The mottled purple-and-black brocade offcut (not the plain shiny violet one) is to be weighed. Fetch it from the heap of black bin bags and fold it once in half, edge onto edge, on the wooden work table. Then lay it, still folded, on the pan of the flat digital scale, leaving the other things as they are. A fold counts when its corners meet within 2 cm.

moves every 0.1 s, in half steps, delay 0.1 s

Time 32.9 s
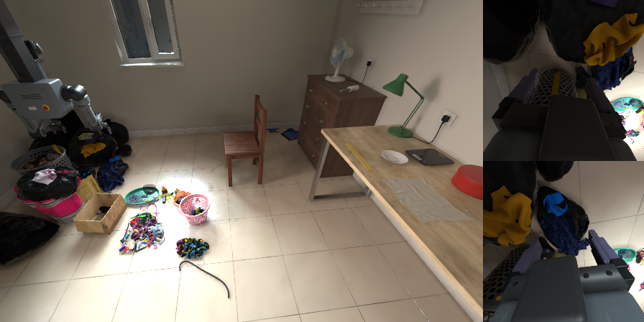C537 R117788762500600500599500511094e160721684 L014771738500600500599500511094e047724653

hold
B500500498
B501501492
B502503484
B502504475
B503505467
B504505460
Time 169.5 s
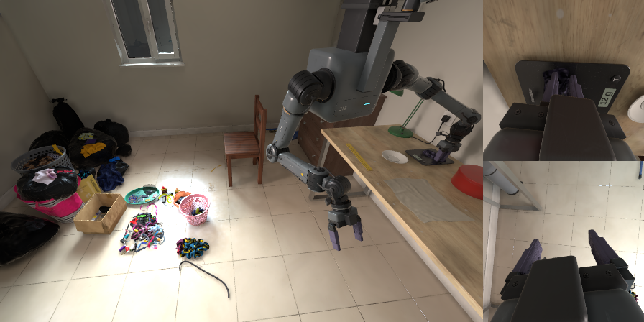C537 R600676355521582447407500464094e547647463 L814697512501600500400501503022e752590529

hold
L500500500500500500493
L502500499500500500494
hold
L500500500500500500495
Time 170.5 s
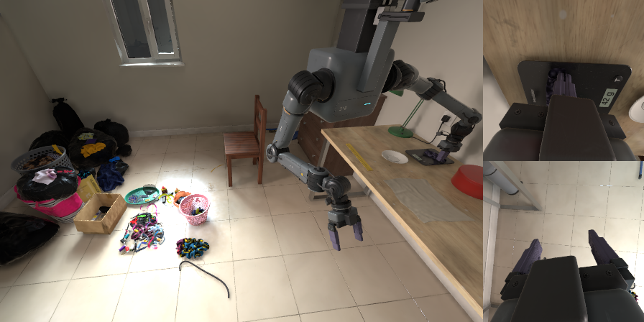C537 R600676355521582447407500464094e547647463 L814697512501600500400501503002e752590529

L500500500
hold
hold
L500500500
L500494500
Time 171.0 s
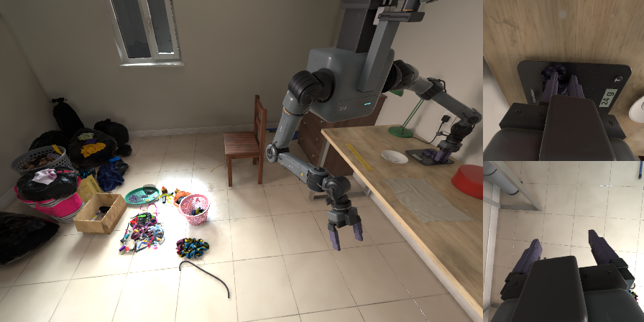C537 R600676355521582447407500464094e547647463 L814697512500600500400500503024e752590529

L500482500
L500470500
L499460503
L498460505499494503526
L498468505499482503500
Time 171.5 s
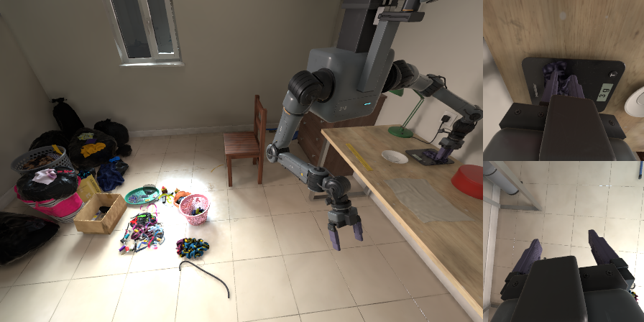C537 R600676355521582447407500464094e547647463 L814690513500600500400500502024e752585533

R500500500 L500480504500474500500
L498488508500470500500
L498490508500466500500
L498490508500466500500
L498490508500466500500
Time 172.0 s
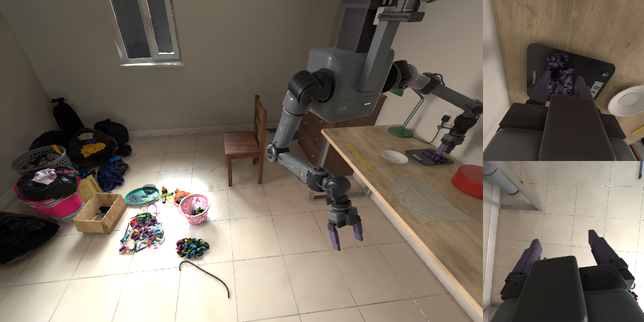C537 R600677355521582447407500464094e547647463 L814685514500600500403500475050e750586536

L498492508500466500500
L498492508500466500500
L500492509500468500500
L499490510501468502500
L498490508500466500500
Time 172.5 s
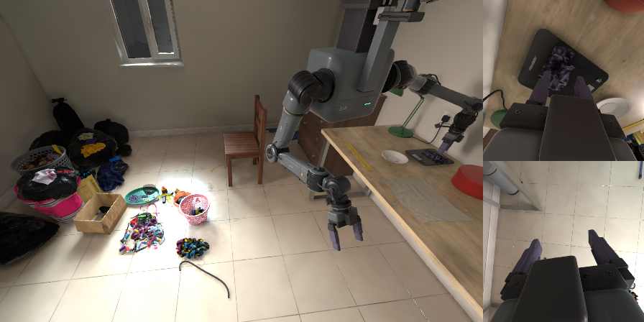C537 R600677355521582447407500464094e547647463 L813682517500600500416500446050e749588538

L499492507500468500500
L498494508500474500500
L499494503500482500500
hold
hold
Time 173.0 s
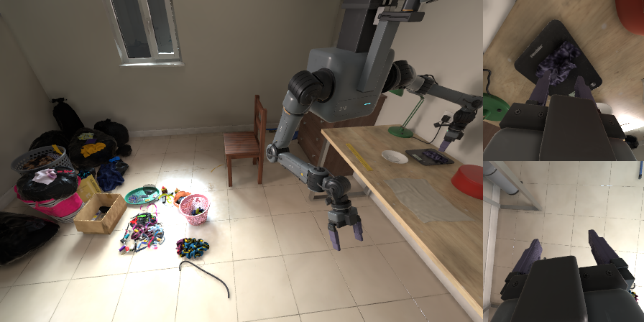C537 R600677355521582447407500464094e547647463 L813680519500600500431500427050e747589540

L505502493500510500472
L510502485500520500500
L513502479500528500500
L514506476500534500500
L517506472500536500500
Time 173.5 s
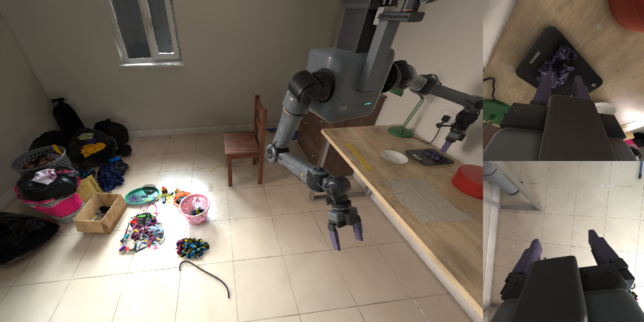C537 R600676355521582447407500464094e547647463 L815681515500600500420500440027e751587535

L517506472500536500500
L516506475500536500500
L513510479500534500500
L512518484500524500500
L507524492500512500500
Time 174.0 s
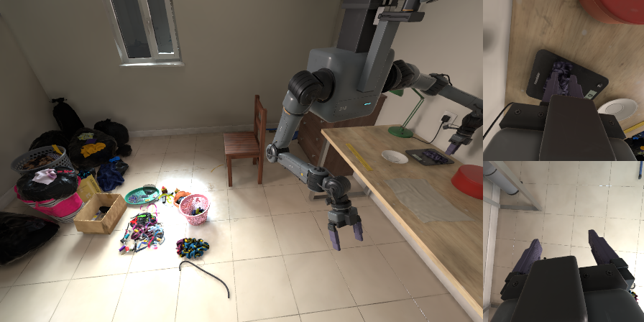C537 R600676355521582447407500464094e547647463 L819684508500600500405500469022e755585526

L504526495
L500522500
L499512498
L500504500
hold
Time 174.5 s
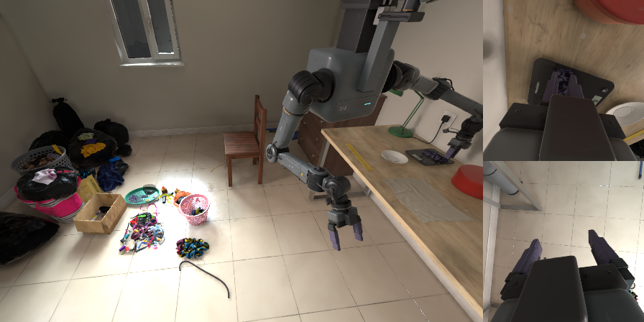C537 R600676355521582447407500464094e547647463 L820689507499600500404500472022e756588523

hold
L498510501
L497518499499500498500
L497524499
L498528501
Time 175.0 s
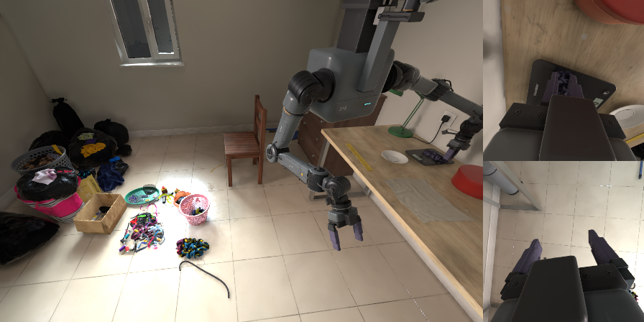C537 R600677355521582447407500464094e547647463 L820692508500600500404500472022e755590522

L500524500500498500500
L500518500
L500514500
L500510500
L502506499
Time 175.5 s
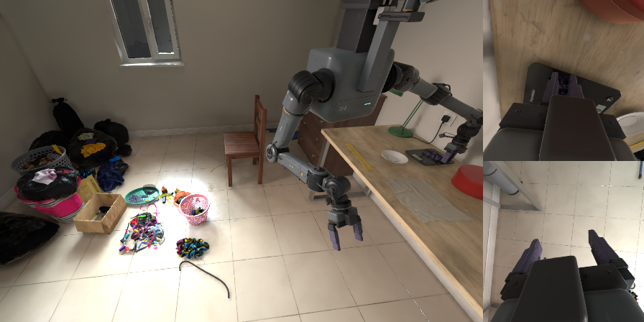C537 R600677355521582447407500464094e547647463 L819697508500600500404500471022e755594519

hold
hold
hold
hold
L499504498
L500506500
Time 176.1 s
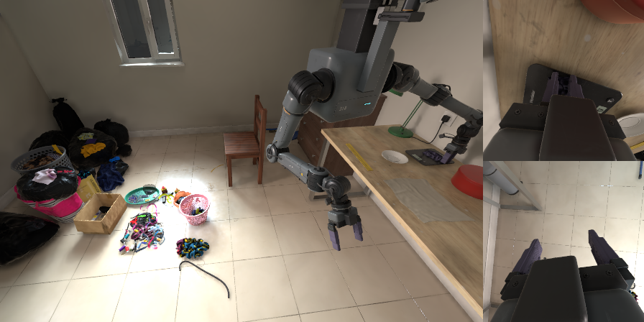C537 R600677355521582447407500464094e547647463 L820697508500600500404500471022e755595518

L500506500
L497504502500500500503
L493500504
L492500507500500500507
L494502506
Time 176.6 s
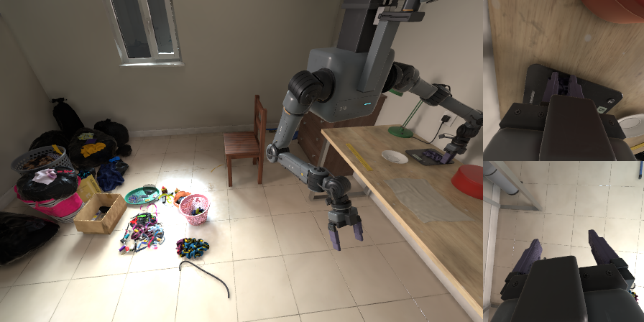C537 R600677355521582447407500464094e547647463 L819698508501600500404500471022e754594520

L493504504500500500510
L491506505
L490506508498500501504
L490506508
L491506505501500502500
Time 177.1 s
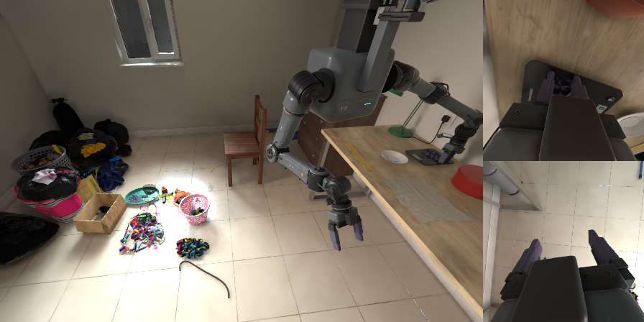C537 R600677355521582447407500464094e547647463 L818698509501600499404501471036e754593523

L493506504
hold
hold
L496490500
L495476503
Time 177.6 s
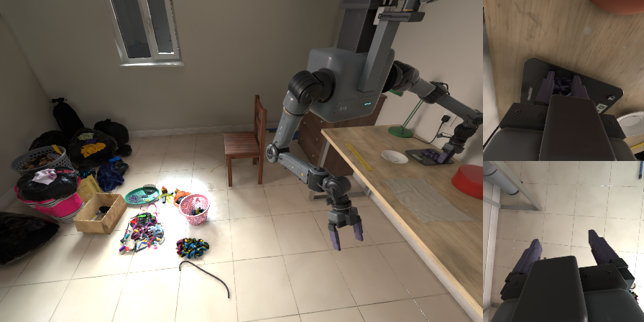C537 R600677355521582447407500464094e547647463 L817698510500600500404500471036e754593524

L497458504
L499452503498498501519
L497462504499488503500
L492478507501476502500
L490488508500468500500
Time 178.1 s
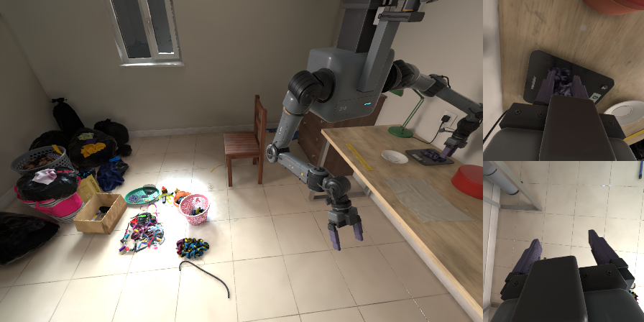C537 R600677355521582447407500464094e547647463 L817688511500600500406500465047e754585530

L491492512500466500500
L492494511500464500500
L492496511500462500500
L491496512500464500500
L491496512500464500500
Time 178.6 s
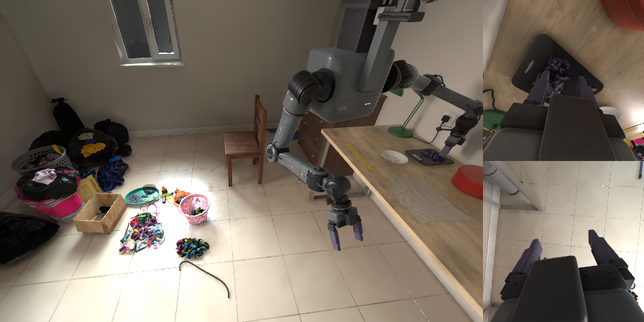C537 R600676355521582447407500464094e547647463 L814686514500600500424500436055e750588535

L491496512501464502500
L492496511500464500500
L491496509500462500500
L491498512500462500500
L492496511500464500500
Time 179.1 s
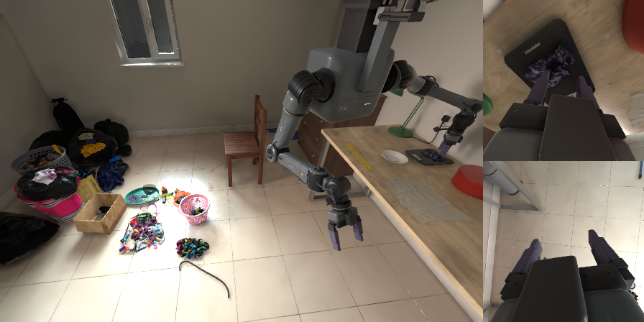C537 R600677355521582447407500464094e547647463 L812685517500600500451500413055e747591539

L491496512500464500500e492500514
L491496512500464500500e494492515
L491496512500464500500
L492496511500464500500
L492496511500464500500
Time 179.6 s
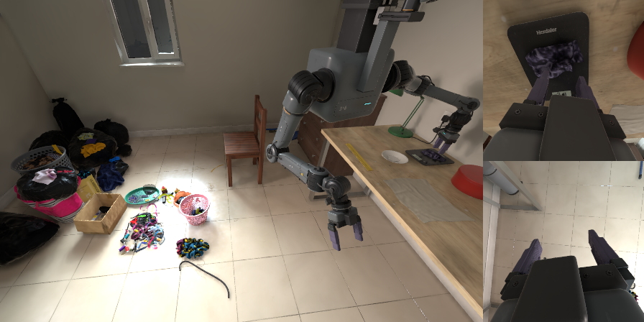C537 R600677355521582447407500464094e547647463 L810683520500600500484500401055e744591543

L491496509500464500500
L491496512500464500500e493498513
L492496511500470500500e498486513
L495496507500476500500
hold
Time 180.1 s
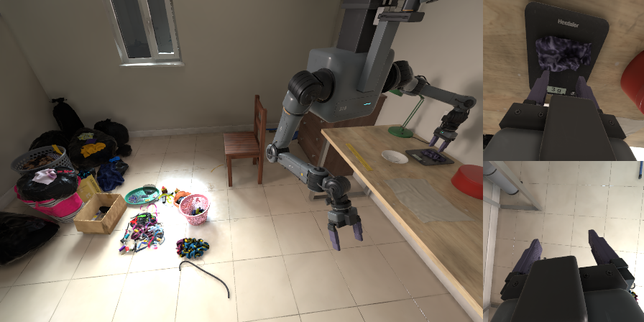C537 R600677355521582447407500464094e547647463 L807682523500600500516500401055e742591546

hold
hold
hold
L497508502500492500481
L491518505500482500500
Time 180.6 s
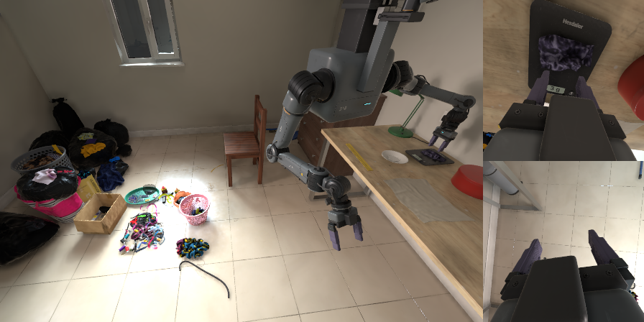C537 R600676355521582447407500464094e547647463 L807683523500600500522500402055e742592546

L489526509500476500500
L489530509500474500500
L490530506500478500500
L493530504500486500500
L497530502500494500500
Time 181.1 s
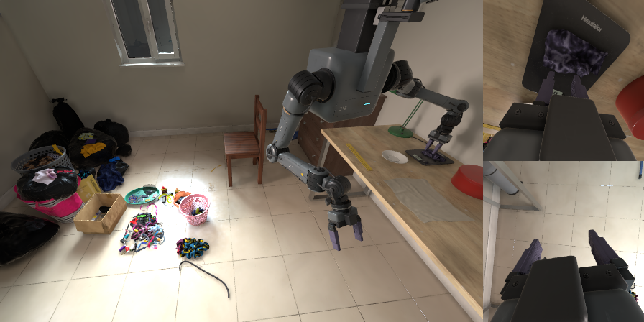C537 R600676355521582447407500464094e547647463 L804691525500600500541500409036e739597546

L498528501
L500524500
L502518499
L500512500
L500508500
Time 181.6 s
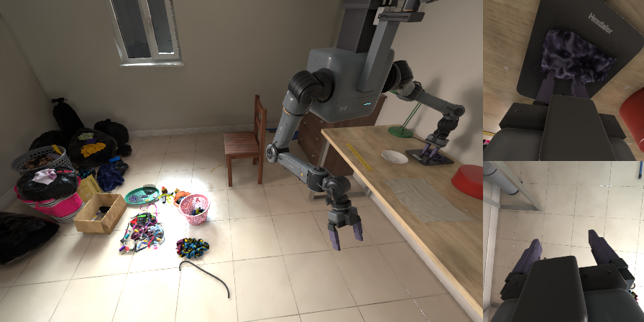C537 R600676355521582447407500464094e547647463 L804697525500600500541500409036e740599544

hold
hold
hold
L500502500
L500506500
L500506500
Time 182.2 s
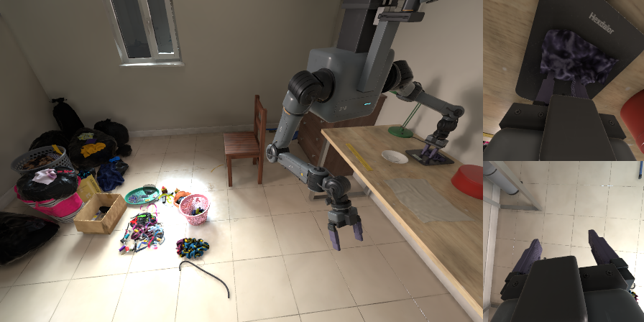C537 R600677355521582447407500464094e547647463 L804698525500600500541500409036e740599544

L500506500
L498508501500500500490
L498508501500500500490
L497508502500500500490
hold
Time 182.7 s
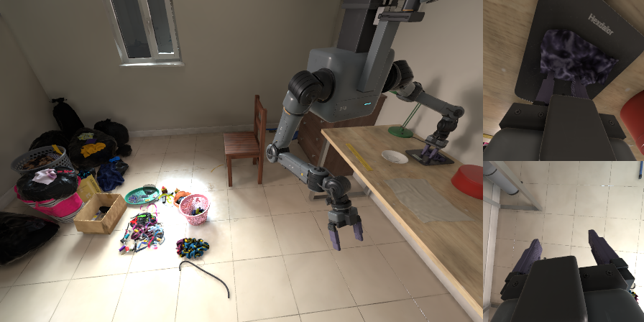C537 R600677355521582447407500464094e547647463 L805698525500600500541500409034e740600544

L496506500501500502490
L496506500499500503490
L496508500498500501490
L496508500500500500490
L496508500500500500492
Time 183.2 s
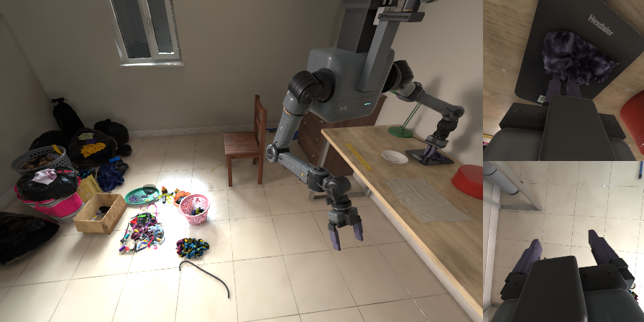C537 R600677356521582447407500464094e547647463 L805698525500600500542500409014e740600544

L495506498500500500493
hold
L496508500499500503495
hold
hold
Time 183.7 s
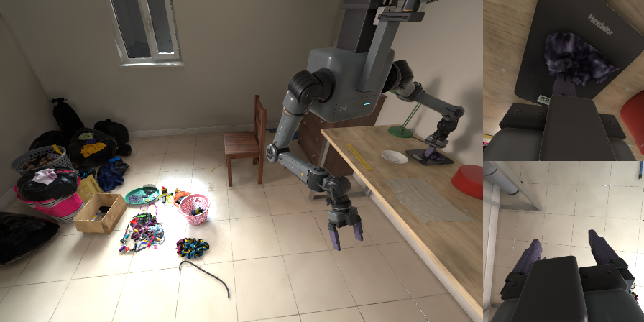C537 R600677355521582447407500464094e547647463 L805698525500600500542500409002e740600543

hold
hold
L496496500500500500500
L497492502
L498482501
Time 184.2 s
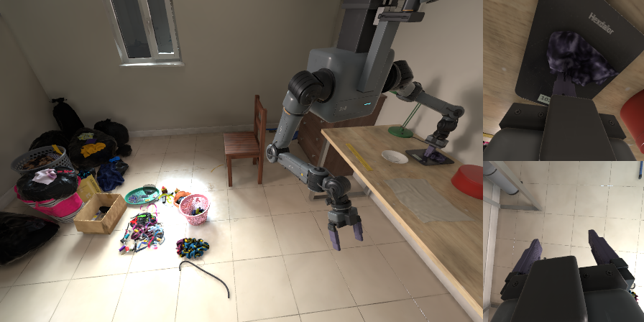C537 R600677355521582447407500464094e547648463 L804697525500600500541500409002e740599544

L502472499
L504464500
L503458501
L503452501
L504454500
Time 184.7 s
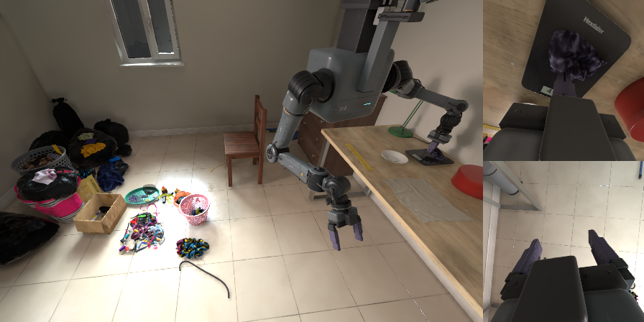C537 R600676355521582447407500464094e547648463 L805686525500600500541500409002e739595547

L504462500
L503470501
L502484499
L500496500
hold
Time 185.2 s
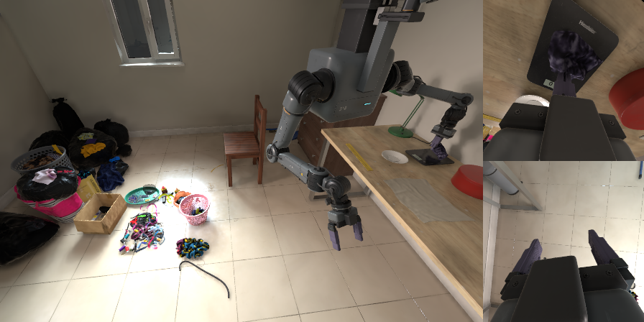C537 R600677355521582447407500464094e547647463 L805680525500600500541500409002e739593548

hold
R500496500 L500496500
R500484500e500482500 L500482500e502480499
R500466500e497464499 L500466500e502462499
R500454500e502456499 L502454499e500456500
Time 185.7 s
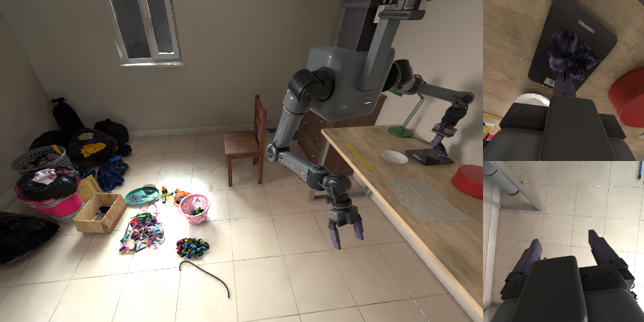C537 R600672355521582447407500464094e547644463 L805676525500600500541500409002e740589548

R500448500e508460502 L500450500e501456502
R500452500e507460501 L500452500e501458502
R501460502e502460499 L500458500e500460500
R500466500e496460500 L498466501e501462497
R500478500e487462498 L498478501e501468497
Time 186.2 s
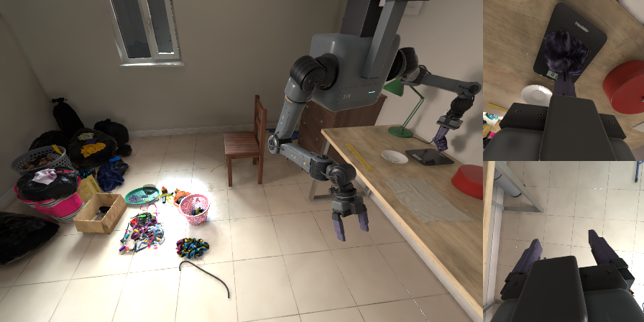C537 R600660355521582447407500464094e548633463 L805663525500600500541500409002e740577549

hold
hold
L500500500
hold
hold
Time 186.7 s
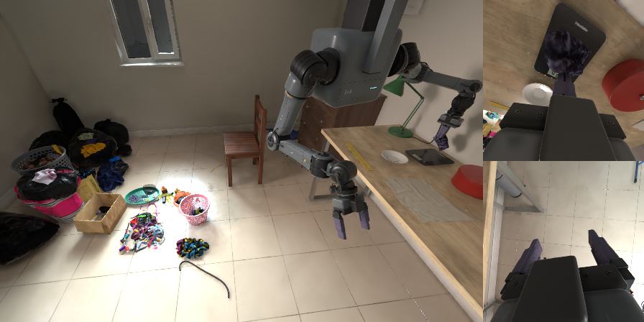C537 R600659355521582447407500464094e547630463 L805662525500600500541500409002e739575548

hold
hold
hold
hold
hold
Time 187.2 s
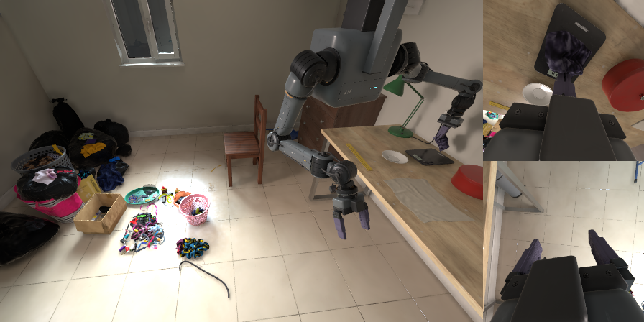C537 R600659355521582447407500464094e547630463 L805662525500600500541500409002e740575548

hold
hold
hold
hold
hold
L486502492502508495500
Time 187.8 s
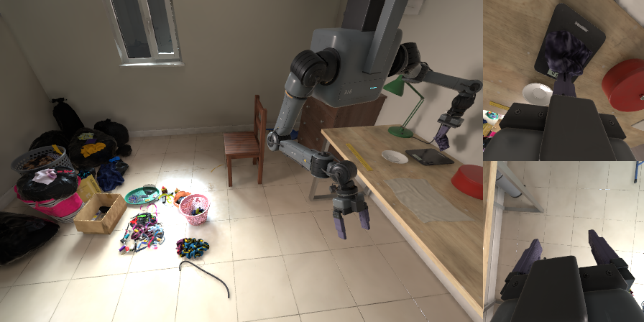C537 R600659355521582447407500464094e547630463 L805662525500600500541500409002e740575548

L471504482501516490500
L456506474503522485500
L449506469504528482500
L445506467504530482500
L447504466503530480500
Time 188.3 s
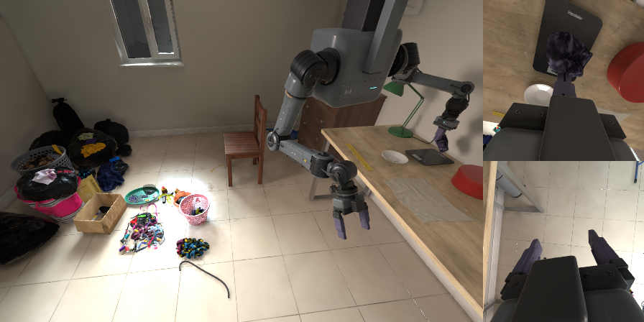C537 R600659355521582447407500464094e547630463 L795664519513599502523499403002e726580559

L447504466503530480500
L448506467502528483500e432534522
L454504471501524486500e430550509
L464502476502518487500e442544502
L482500487501510493500e468526500
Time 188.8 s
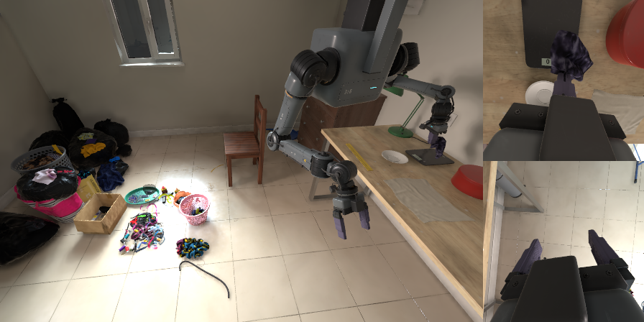C537 R600659355521582447407500464094e547630463 L781665510529596499497499400002e708589564

hold
L502500499500502500500
hold
hold
hold
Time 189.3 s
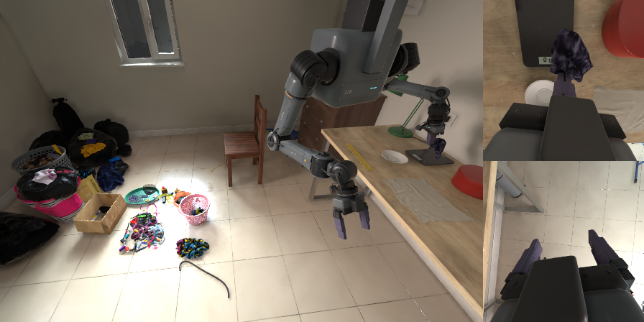C537 R600659355521582447407500464094e547630463 L780665509531595498494500400002e707590564

B496497503
B488492507
B478485513
B469479518
B461473522
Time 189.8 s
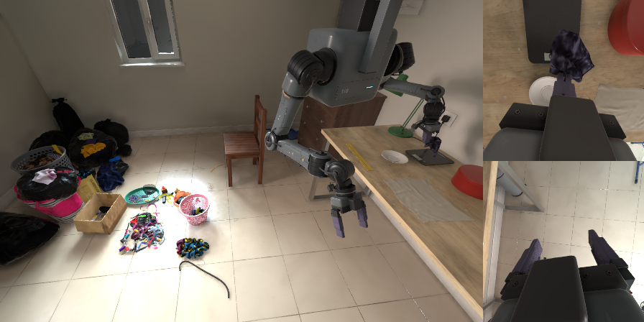C537 R597659359522582448408500461094e539630466 L773665518531595499497500400002e695590573

B455469526
B451466529
B449464530
L500500500 B448463531
B448464531
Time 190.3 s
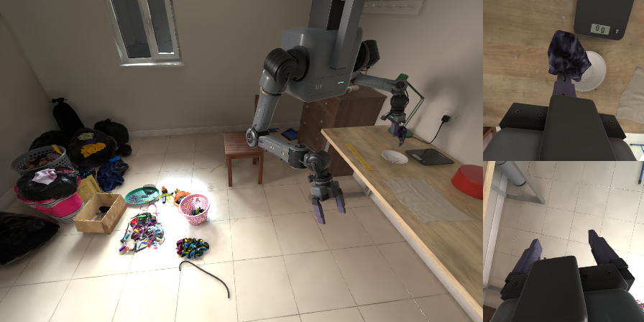C537 R583659375528582450413500451094e513630475 L741665552531595502507500400002e657590599

B450465530
B454468528
B460472524
B467477520
B475483515
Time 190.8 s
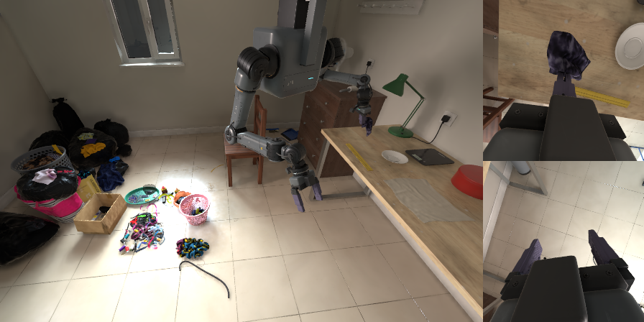C537 R568659389533582454418500442094e490630480 L706665581530595505518500402002e620590618

B483489510
B492495504
hold
hold
hold
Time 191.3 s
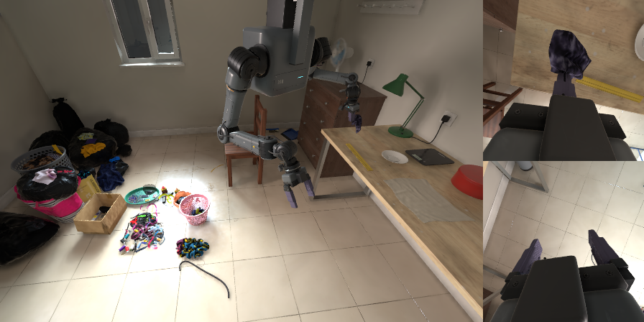C537 R565659392534582454420500440094e486630481 L698665588530595506520500402002e614590621

hold
hold
hold
hold
hold
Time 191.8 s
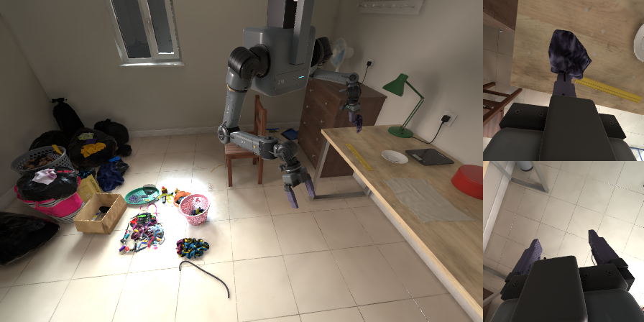C537 R565659392534582454420500440094e486630481 L698665588530595506520500402002e614590621

L507512505495500498500e486522487
L516528507491500496500e473542476
L521540509485500494500e474540478
L526546511482500492500e481528483
L527550512481500490500
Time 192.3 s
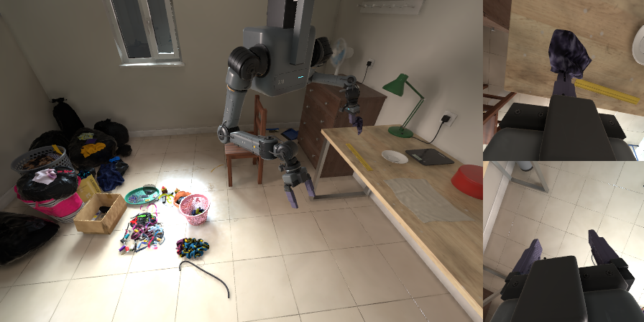C537 R565659392534582454420500440094e486630481 L702671589533594498520491402002e609598617

L519548510482500492500
L498538505488500495500
L480526502
L469520497
L465520494
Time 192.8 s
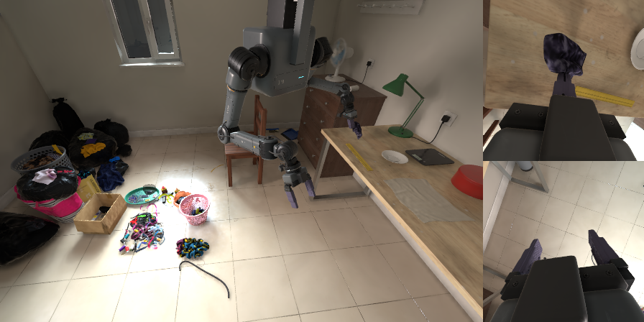C537 R565659392534582454420500440094e486630481 L702682591537592488519480404002e604602614

L464520497501500502500
L464518497503500505500
L466518496505502509500
L466520496504502511500
L466522496505502513500
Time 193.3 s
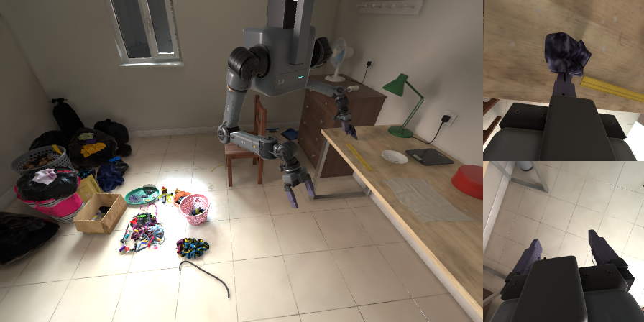C537 R565659392534582454420500440094e486630481 L693687590533594490519483403002e599602614

L466524496508502514500
L470524496506502515500
L473522497505502518500
L476522497505500518500
L477522496505500518500
